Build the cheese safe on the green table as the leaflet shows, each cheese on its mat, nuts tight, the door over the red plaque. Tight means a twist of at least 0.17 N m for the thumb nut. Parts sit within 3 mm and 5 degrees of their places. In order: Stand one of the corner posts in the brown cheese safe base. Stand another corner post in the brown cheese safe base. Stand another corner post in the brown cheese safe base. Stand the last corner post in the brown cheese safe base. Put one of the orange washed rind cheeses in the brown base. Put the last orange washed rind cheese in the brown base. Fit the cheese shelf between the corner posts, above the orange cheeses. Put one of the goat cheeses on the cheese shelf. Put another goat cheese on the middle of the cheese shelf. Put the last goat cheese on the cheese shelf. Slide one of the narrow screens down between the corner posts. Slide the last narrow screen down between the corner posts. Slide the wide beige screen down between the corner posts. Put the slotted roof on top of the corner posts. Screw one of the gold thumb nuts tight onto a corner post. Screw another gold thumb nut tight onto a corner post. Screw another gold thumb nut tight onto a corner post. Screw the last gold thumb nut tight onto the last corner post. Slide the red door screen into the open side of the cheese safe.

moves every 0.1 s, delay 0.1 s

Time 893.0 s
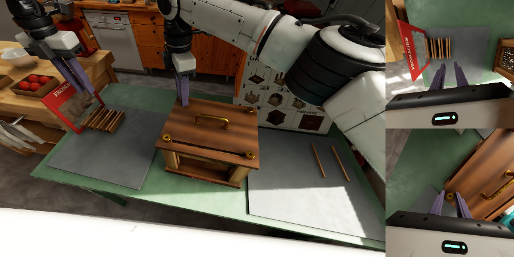C553 R493585346501600500551500414034e548527297 L411579352501600500599499489027e382515281 E506553

R500501500500445500500
R500500500500445500500e501497500
R500499500500446500500
R500499500500446500500
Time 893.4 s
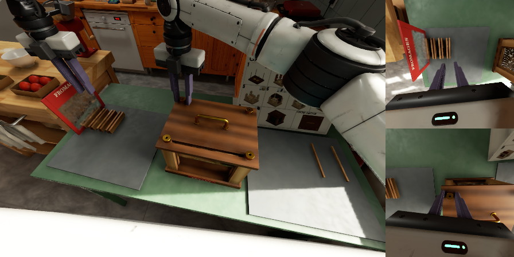C553 R493586346501600501598500480034e548528297 L411580352501600500599499489027e382515281 E506553

R500501500500446500500
R500500500500449500500
R501500500500468500500
R500500500
